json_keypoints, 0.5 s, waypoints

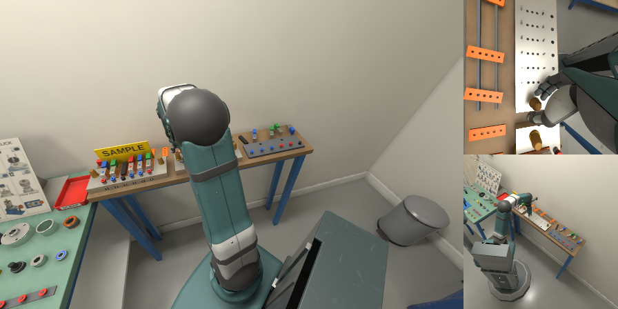R 511 -195 60, 59 11 -80, -78 -15 -60, 37, tips 15 21 125, 24 73 125, 6 74 125. Base. Head -53 44. Camera -11 107 600, 43 -57 -69, -80 -60 0
{"arm": {"points": [439.4, -208.8, 155.5, 532.9, -190.7, 77.1, 488.3, -199.4, 42.6], "thumb": [15.1, 21.3, 124.6], "index": [24.4, 72.9, 125.1], "middle": [6.2, 73.7, 125.3]}, "base": [0.0, 0.0, 0.000], "head": [-0.924, 0.768]}

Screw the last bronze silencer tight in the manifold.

{"arm": {"points": [452.3, -238.4, 159.0, 530.3, -183.3, 80.8, 492.7, -210.1, 45.9], "thumb": [15.2, 20.8, 124.5], "index": [23.4, 72.4, 125.2], "middle": [6.2, 72.6, 125.3]}, "base": [0.3, 0.0, 0.000]}
